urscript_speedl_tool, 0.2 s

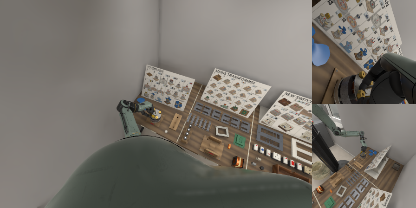R -43 898 483, 40 89 -21, 69 -14 71, 5, tips 14 38 148, 24 70 149, 8 53 77, -13 50 69. Base. Head -17 57. Camera 1001, 0 84 54, 100 0 0

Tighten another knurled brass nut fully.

speedl(in_tool([0.000, 0.002, -0.001, 0.41, -0.14, 0.89]), a=5)
rq_move(255)
set_thumb([0.006, 0.002, 0.000])
set_index([0.000, 0.000, 0.000])
set_middle([0.000, 0.000, 0.000])
set_ring([0.000, 0.004, -0.007])
set_base([0.000, 0.000, 0.00])
set_head([0.00, 0.00])
